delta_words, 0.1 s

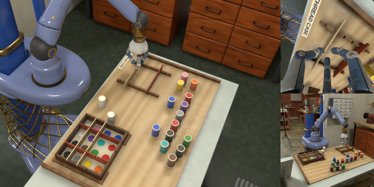R 51 1097 1156, 0 100 0, 90 0 -43, 25, tips 0 -21 146, 18 11 146, -18 10 146. Base. Camera 1172, 4 75 66, 100 -6 0

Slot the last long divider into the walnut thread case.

R left 1 down 10 near 1 open 1t500500500i500499500m500500500 B500500500
